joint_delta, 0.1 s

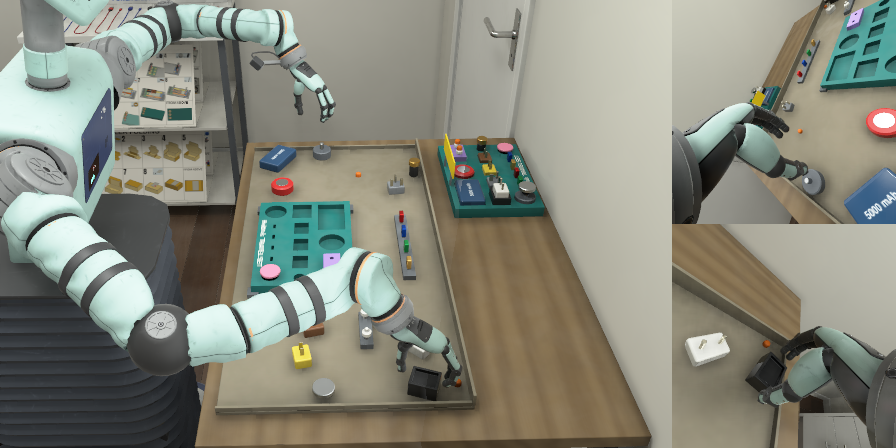R joints 59 54 -42 77 64 -81 76, 657 -336 850, 0 0 -100, 94 -33 0, 59, tips 13 4 105, 18 75 105, 3 75 105. L joints 27 86 -11 114 107 -69 19, 481 344 949, 0 0 -100, -85 53 0, 49, tips 13 -8 105, 18 -70 106, 4 -70 106. Torso joints 205. Base. Camera 513 -1069 1670, 1 81 -59, 100 -2 -1

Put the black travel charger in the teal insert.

R492491496494480514506501t500500500i500500501m500500500 L500500500500500500500501t500500500i500501500m500500500 B500500500
